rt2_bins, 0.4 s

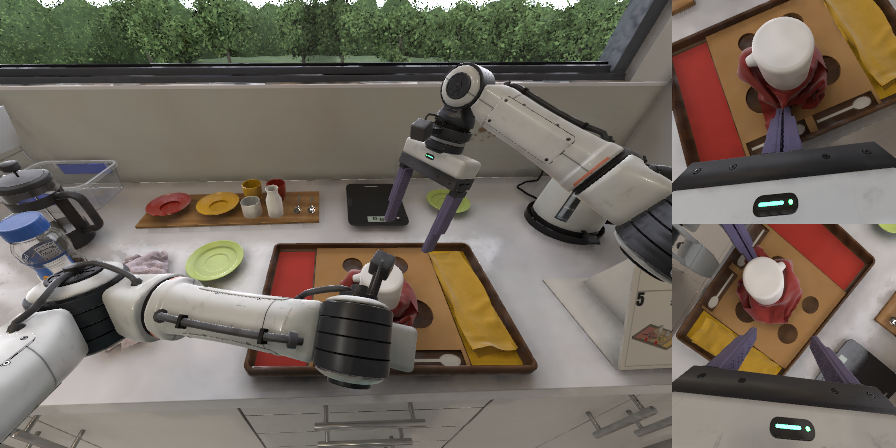R 551 -172 130, -12 21 -97, 89 45 -1, 100. L 387 -66 31, 46 -15 -87, -31 -95 0, 2. Base. Head -3 39. Camera 155 -5 471, 78 -4 -63, -5 -100 0

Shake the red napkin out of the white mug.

0 112 140 134 119 123 81 48 128 128 128 126 120 127 255 128 128 128 128 128
